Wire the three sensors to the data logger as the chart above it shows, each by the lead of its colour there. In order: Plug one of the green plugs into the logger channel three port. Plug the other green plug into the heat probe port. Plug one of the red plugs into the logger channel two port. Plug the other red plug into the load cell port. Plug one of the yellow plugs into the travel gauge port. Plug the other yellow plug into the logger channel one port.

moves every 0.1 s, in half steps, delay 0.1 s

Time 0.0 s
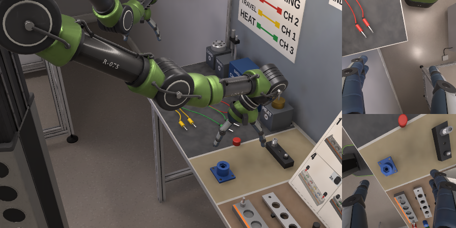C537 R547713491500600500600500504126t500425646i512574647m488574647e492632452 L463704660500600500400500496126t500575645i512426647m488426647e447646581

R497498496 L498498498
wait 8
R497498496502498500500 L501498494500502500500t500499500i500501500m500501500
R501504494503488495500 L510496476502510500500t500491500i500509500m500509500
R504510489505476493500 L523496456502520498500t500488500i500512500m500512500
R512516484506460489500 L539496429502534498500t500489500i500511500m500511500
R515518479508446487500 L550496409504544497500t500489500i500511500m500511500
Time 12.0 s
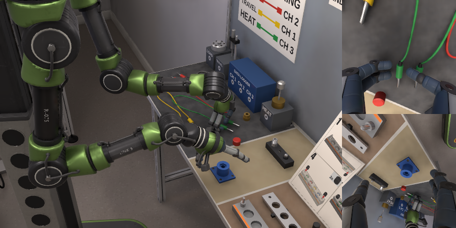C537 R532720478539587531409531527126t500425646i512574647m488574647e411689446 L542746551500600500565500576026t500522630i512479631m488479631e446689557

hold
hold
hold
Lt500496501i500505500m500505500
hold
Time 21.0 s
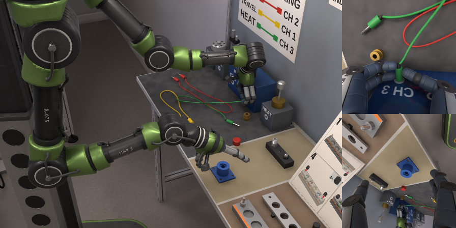C537 R532720478539587531409531527126t500425646i512574647m488574647e411689446 L566738580502599486475514596014t500516628i512485630m488485630e483672565

Lt500503500m500498500
hold
L498494500t500499500
L494488499
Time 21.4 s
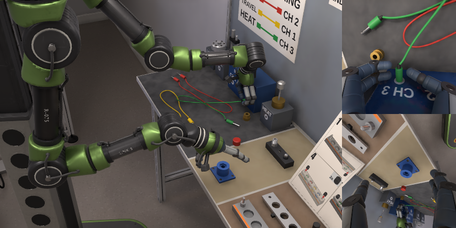C537 R532720478539587531409531527126t500425646i512574647m488574647e411689446 L566738579502599486475514596027t500523629i512479631m488479630e483672565

L490478500
L486468498
L481458495500508500500
L471452487504520497500
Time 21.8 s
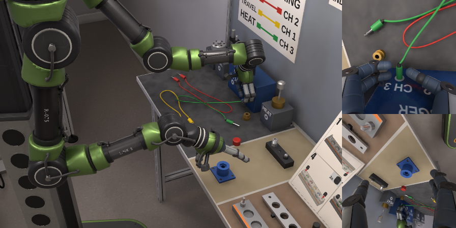C537 R532720478539587531409531527126t500425646i512574647m488574647e411689446 L565734579502599486475514596026t500522630i512479631m488479630e482673565

L463454474506538497500
L457466459510552496500
L456478444512562496500
L457492436512566496500
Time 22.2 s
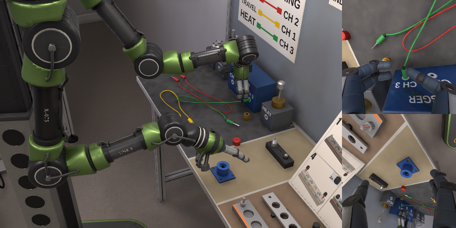C537 R532720478539587531409531527126t500425646i512574647m488574647e411689446 L558727574501599490501510599026t500522630i512479631m488479630e472680561

L456502432512568496500
L457512434510568496500
L459524438510566498500
L463536447508560499500
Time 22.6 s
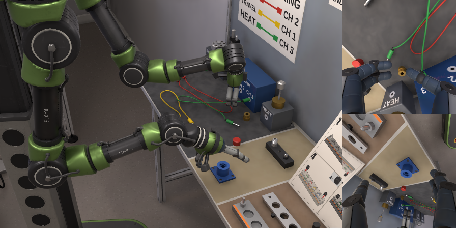C537 R532720478539587531409531527126t500425646i512574647m488574647e411689446 L552728564501600495535504594026t500522630i512479631m488479630e462684558

L469544461508550499500
L478550477506538499500
L488544488504526499500
L493528497
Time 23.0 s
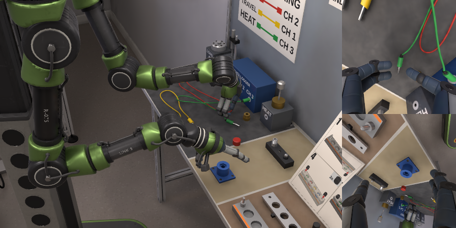C537 R532720478539587531409531527126t500425646i512574647m488574647e411689446 L548735558500600500559500581026t500522630i512479631m488479630e453688557

hold
L498502500
hold
hold
L499514504
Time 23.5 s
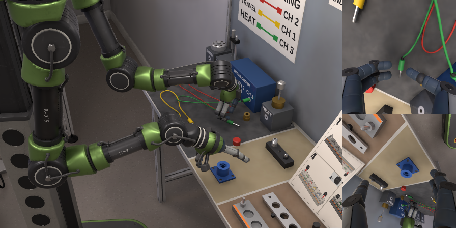C537 R532720478539587531409531527126t500425646i512574647m488574647e411689446 L548738558500600500562500578026t500522630i512479631m488479630e451688557

L501530508498502500500
L502540510
L503540506
L503534504
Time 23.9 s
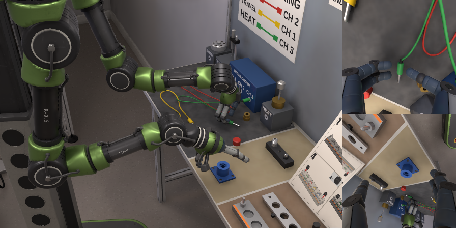C537 R532720478539587531409531527126t500425646i512574647m488574647e411689446 L548743559500600500563501578026t500522630i512479631m488479630e451688557

L500528502
L498518500
hold
hold
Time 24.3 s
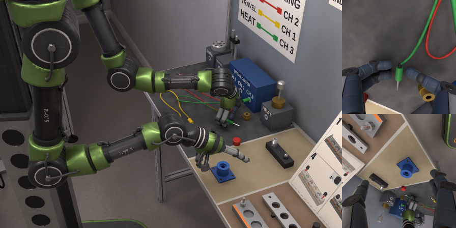C537 R532720478539587531409531527126t500425646i512574647m488574647e411689446 L548747559500600499563501578026t500522630i512479631m488479630e452688558

hold
Lt500495500i500505500m500505500
hold
Lt500495500i500505500
Lt500495500i500505500m500505500
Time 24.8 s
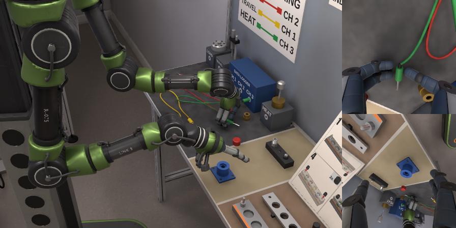C537 R532720478539587531409531527126t500425646i512574647m488574647e411689446 L548747559500600500563500578019t500518629i512482631m488483630e452688558

Lt500495500i500505500m500505500
Lt500495500i500505500
Lt500495500i500505500m500505500
Lt500501500i500505500m500499500
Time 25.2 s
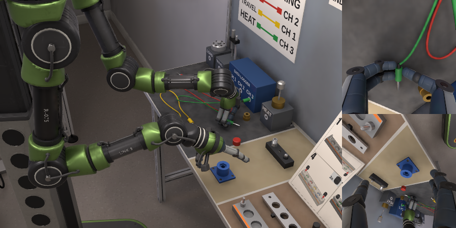C537 R532720478539587531409531527126t500425646i512574647m488574647e411689446 L548747559500600499563500578010t500514629i512487631m488487631e452688558

Li500505500m500499500
L498498498t500498499i500501499m500502499
L500496500t500495497i500501498m500504498
L500492500t500493497i500501498m500505498
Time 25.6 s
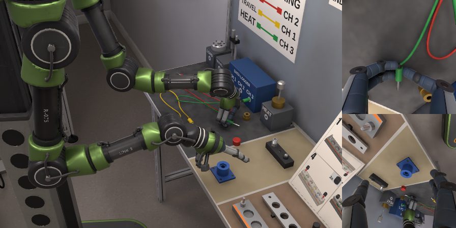C537 R532720478539587531409531527126t500425646i512574647m488574647e411689446 L548747559500600499563501578008t500514629i512489631m488487631e452688557

L500486500t500496498i500501499m500503499
L498480498i500502499
L498474498
L498466500
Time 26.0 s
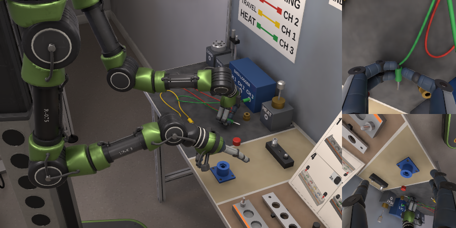C537 R532720478539587531409531527126t500425646i512574647m488574647e411689446 L548745559500600499563501578007t500513629i512489630m488487631e452688558

L500464500
L500464500
L500474500
hold
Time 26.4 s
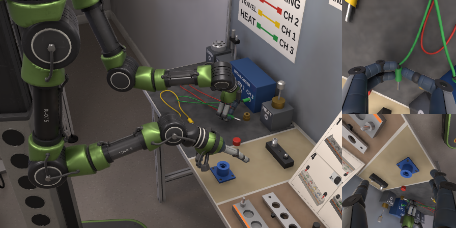C537 R532720478539587531409531527126t500425646i512574647m488574647e411689446 L548740559500600499563500578007t500513629i512489630m488487631e452688557

L498492500
hold
hold
hold
L497474496498488498500t500496498m500504498
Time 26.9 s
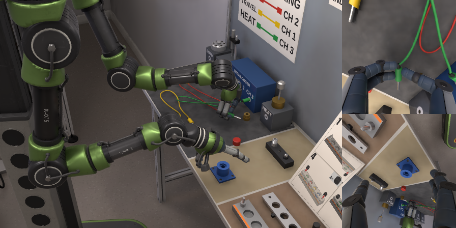C537 R532720478539587531409531527126t500425646i512574647m488574647e411689446 L548738559500600499563501578007t500513629i512489630m488487631e452688557

L499448494496476499500t500493496i500505497m500506497
L504430485489458498500t500492495i500506496m500507496
L506432475486446498500
L510448460484436499500i500506497
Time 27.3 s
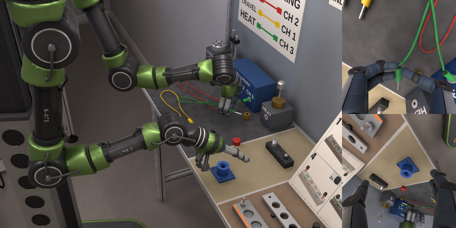C537 R532720478539587531409531527126t500425646i512574647m488574647e411689446 L549732558501600497554502584006t500512628i512489630m488488630e454687557

L514468449482430499500t500491495i500507497m500508496
L519490442482428501500
L523508441480430503500t500490494i500508496m500509496
L535530452481432505500
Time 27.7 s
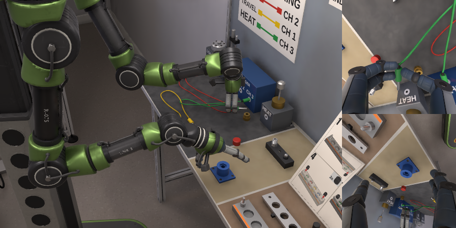C537 R532720478539587531409531527126t500425646i512574647m488574647e411689446 L551726550505599488519511598006t500512628i512489630m488488630e461685555

L545546468481438505500m500509495
L557552490485452505500t500489493i500509495m500510495
L562546506488468504500
L557534515494482501500
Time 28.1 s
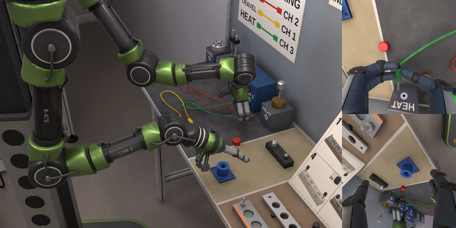C537 R532720478539587531409531527126t500425646i512574647m488574647e411689446 L558732544508598480483521596005t500511628i512490630m488488630e472679553

L547522514496490501500
L528510512
hold
hold
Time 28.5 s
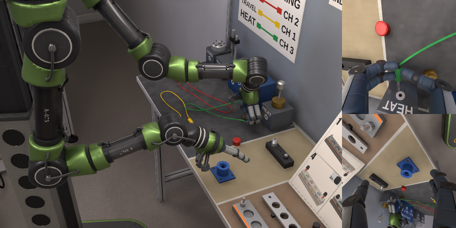C537 R532720478539587531409531527126t500425646i512574647m488574647e411689446 L567737546509597478475524594005t500511628i512490630m488488630e481674553

hold
hold
L503500506500498500500
L510500509498496502500
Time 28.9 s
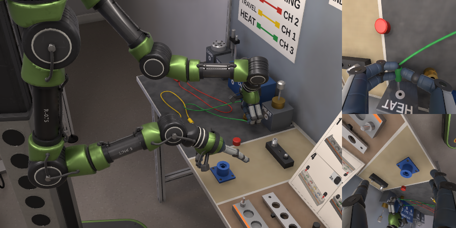C537 R532720478539587531409531527126t500425646i512574647m488574647e411689446 L567737546509597477475524594005t500511628i512490630m488488630e481673554

L514500512499496504500
L514500512499496504500
L514500510
L512498508
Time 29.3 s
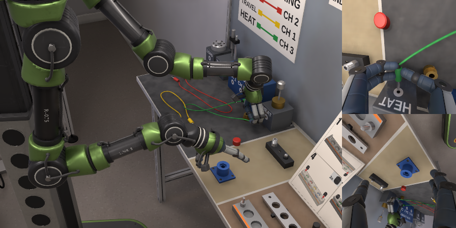C537 R532720478539587531409531527126t500425646i512574647m488574647e411689446 L570738548507597477472524593005t500511628i512490630m488488630e485671554

L511498506
L509498505
L509498505
L507498505
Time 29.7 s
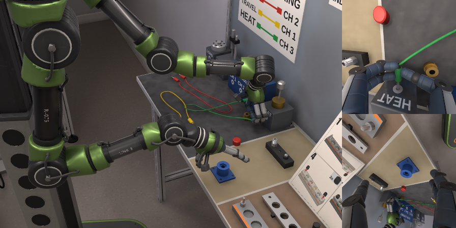C537 R532720478539587531409531527126t500425646i512574647m488574647e411689446 L572738549507597477472524593005t500511628i512490630m488488630e488668554

hold
hold
hold
hold
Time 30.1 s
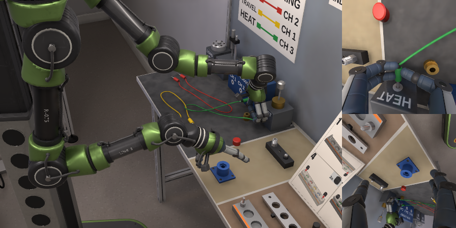C537 R532720478539587531409531527126t500425646i512574647m488574647e411689446 L573738549507597477472524593005t500511628i512490630m488488630e488668554

L507498505t500486491i500511494m500512493
L515498508t500486490m500513492
L524498508500498500500i500512493
L526496510t500486490
L528496510
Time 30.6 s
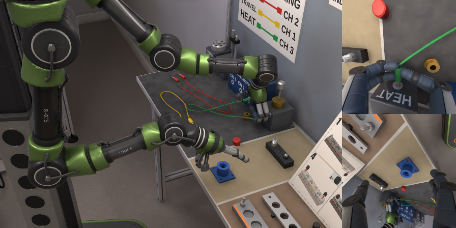C537 R532720478539587531409531527126t500425646i512574647m488574647e411689446 L575738550507597477472524593004t500510627i512490630m488488630e491666555

L528496512
L524496510
L515496508
L505496503
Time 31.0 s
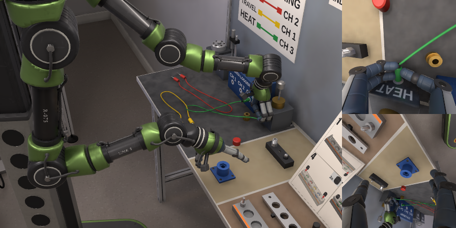C537 R532720478539587531409531527126t500425646i512574647m488574647e411689446 L578738551507597477471524593004t500510627i512490630m488488630e495661555

L498494502
L496496501
L494496499498500500500
L494496499
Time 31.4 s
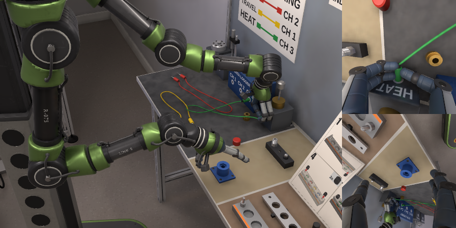C537 R532720478539587531409531527126t500425646i512574647m488574647e411689446 L578738551507597477471524593004t500510627i512490630m488488630e494662555

hold
hold
hold
hold
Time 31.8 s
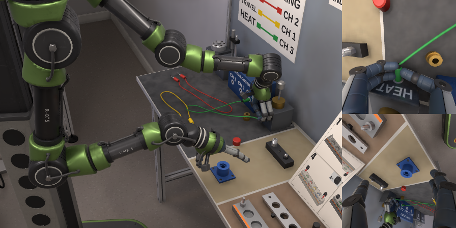C537 R532720478539587531409531527126t500425646i512574647m488574647e411689446 L578738551507597476471525592004t500510627i512490630m488488630e494663555

Lt500488492i500510494m500512493
Lt500490494i500508495m500510494
Lt500492496i500507497m500508496
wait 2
Lt500494497i500505497m500507496
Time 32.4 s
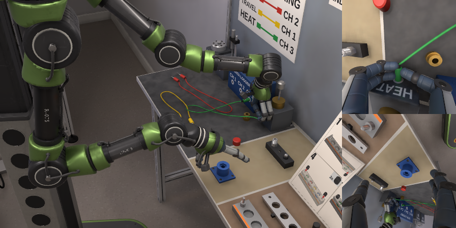C537 R532720478539587531409531527126t500425646i512574647m488574647e411689446 L578737551507597476471525592005t500511628i512490630m488487631e494663555

Lt500497499i500503499m500505498
Lt500498500i500502499m500503498
hold
Lt500497499m500504498
hold
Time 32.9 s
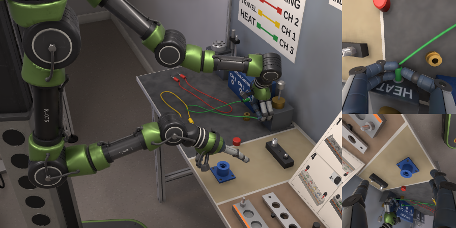C537 R532720478539587531409531527126t500425646i512574647m488574647e411689446 L578737551507597476471525592006t500512629i512490630m488487631e494663555

hold
Lt500498499i500501499m500503498
Lt500503500i500496500m500498499
Lt500508500i500491500m500494499
Lt500510501i500490500m500492500
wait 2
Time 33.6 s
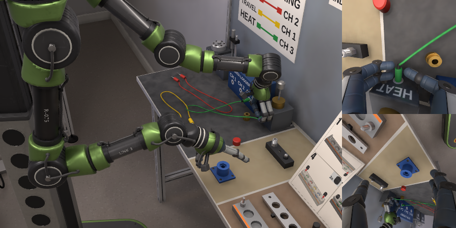C537 R532720478539587531409531527126t500425646i512574647m488574647e411689446 L577737550507597476471525592021t500520629i512482630m488481630e494663555

hold
hold
L496494501
L492486501
L488476502
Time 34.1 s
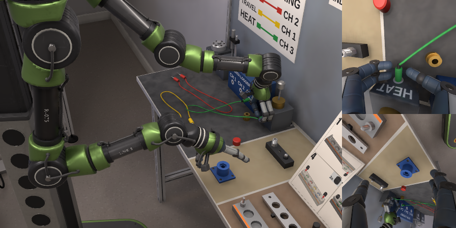C537 R532720478539587531409531527126t500425646i512574647m488574647e411689446 L577737550507597476471525592026t500522630i512479630m488479631e494663555

L484468503
L476458502500504498500
L462448500501510494500
L440450496500522486500
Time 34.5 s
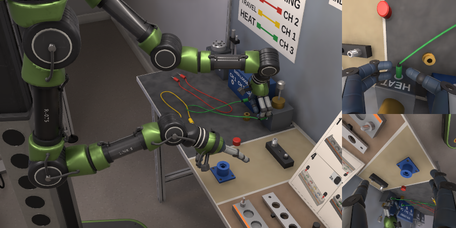C537 R532720478539587531409531527126t500425646i512574647m488574647e411689446 L574731551508597476473525593026t500522630i512479630m488479631e488668555

L421460487500534476500
L410478483499542472500
L410498481501544469500
L420512483502538473500
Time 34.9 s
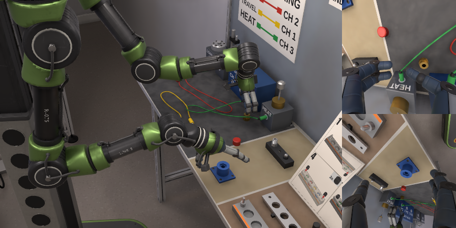C537 R532720478539587531409531527126t500425646i512574647m488574647e411689446 L563726549515595474493527596026t500522630i512479630m488479631e473679556

L435522486502532477500
L456520491501522484500
L475514494
L487506496501506496500
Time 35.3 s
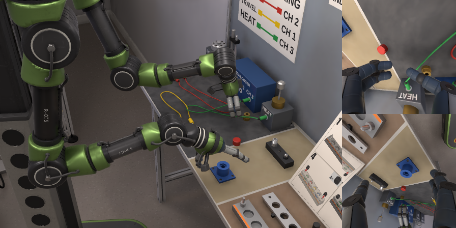C537 R532720478539587531409531527126t500425646i512574647m488574647e411689446 L553729547522593472513526596026t500522630i512479630m488479631e455687557

hold
hold
L498498500
hold
B500506506
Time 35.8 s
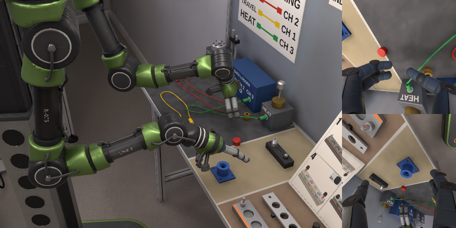C537 R532720478539587531409531527126t500425646i512574647m488574647e411689446 L552729546523593472515525596026t500522630i512479630m488479631e453688557

B501516516
B501527528
B501537539
B501547549
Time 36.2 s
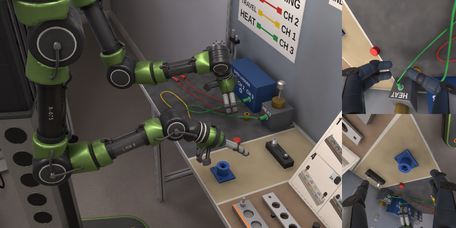C537 R533720488537587534408531523126t500425646i512574647m488574647e414689452 L550729557524594474510524596026t500522630i512479630m488479631e450688565

B501555557
B501561563
B501564567
B500566569
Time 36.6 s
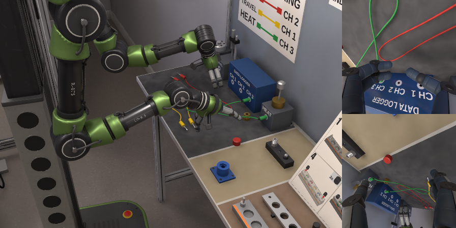C537 R533720533531587539405531508126t500425646i512574647m488574647e421689476 L539730604528593478494525597026t500522630i512479630m488479631e439688594

B500566569
B500563566
B501559562
B501553556
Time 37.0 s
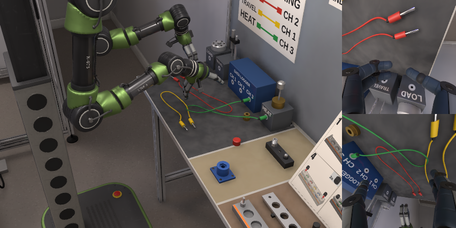C537 R523720585523587544406531488126t500425646i512574647m488574647e424689507 L514729656532593483475525594026t500522630i512479630m488479631e418688626

B501545548
B501536538
B501526527
B501514515
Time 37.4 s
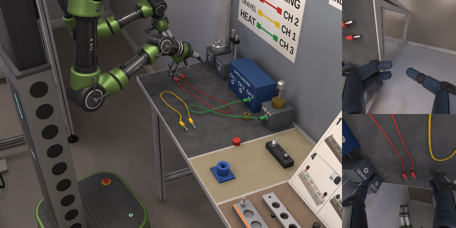C537 R509720621516587547408531475126t500425646i512574647m488574647e423689530 L490730690534593488462525589026t500522630i512479630m488479631e400688646

hold
hold
hold
hold
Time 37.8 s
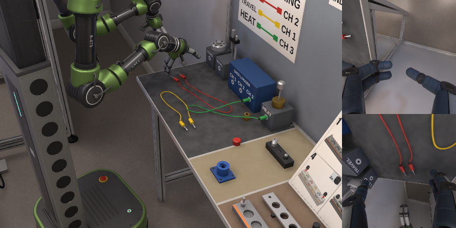C537 R506720627515587547409531472126t500425646i512574647m488574647e423689534 L485729695534593489460525588026t500522630i512479630m488479631e396688649

hold
hold
hold
hold
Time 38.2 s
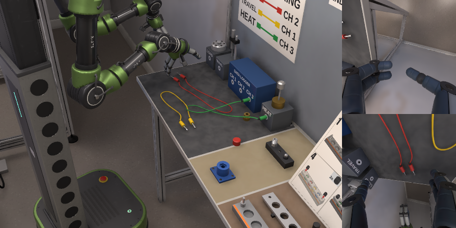C537 R506720627515587547409531472126t500425646i512574647m488574647e423689534 L485729695534593489459525588026t500522630i512479630m488479631e396688649

hold
R498506502494498501500t500503500i500497500m500497500
R493512507488494500500t500512500i500489500m500489500
R490520514482490501500i500488500m500488500
